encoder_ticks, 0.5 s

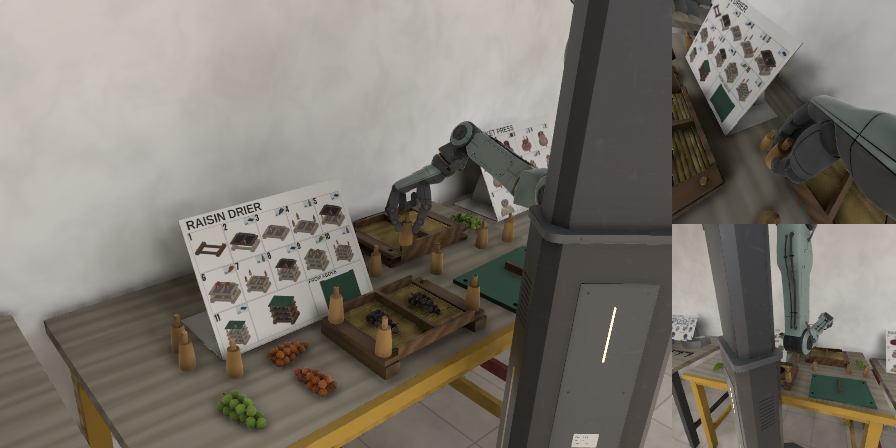R joints -24 -4 104 36 -82 -43, 371 282 140, -21 8 -97, 31 95 1, 20, tips 19 34 148, 31 73 150, 8 73 149, -13 52 68. Torso joints 789. Base. Camera -1058 465 782, 91 0 -41, 0 -100 1
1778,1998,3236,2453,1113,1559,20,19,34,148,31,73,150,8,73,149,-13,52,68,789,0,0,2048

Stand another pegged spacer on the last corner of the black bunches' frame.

1751,1961,3255,2493,985,1380,5,22,46,145,29,65,147,8,69,148,-13,52,68,789,0,0,2048
